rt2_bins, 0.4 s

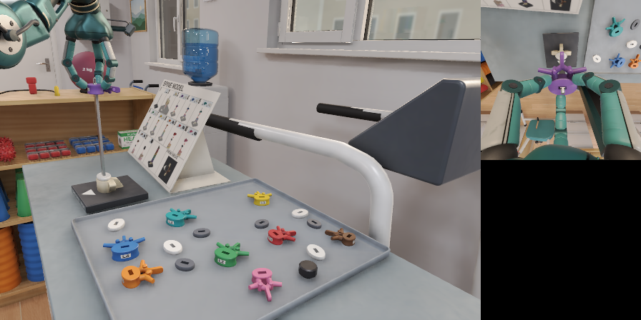R 445 395 1152, 0 -1 -100, -48 -88 0, 37, tips 0 -26 152, 26 15 152, -21 12 152. Base. Camera 272 -439 1231, 55 77 -31, 82 -57 4

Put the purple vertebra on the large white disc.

0 127 128 110 128 128 128 217 128 128 128 128 128 128 128 128 128 128 128 128
